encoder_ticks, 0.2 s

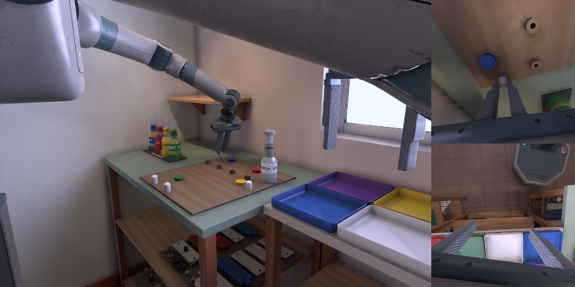R joints 55 51 -47 115 -105 111 -128, 542 -325 251, 0 0 -100, 0 100 0, 128. L joints 79 41 -114 70 73 -71 131, 673 482 53, -1 39 -92, -100 -4 0, 20. Torso joints 834. Base. Camera 133 -619 374, 41 88 -23, 90 -43 -3
2668,2628,1515,3351,855,3310,597,128,2952,2509,745,2840,2873,1235,3542,20,834,0,0,2048

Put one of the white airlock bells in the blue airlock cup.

2668,2629,1515,3352,855,3310,598,128,2993,2601,723,3027,2822,1211,3596,17,834,0,0,2048
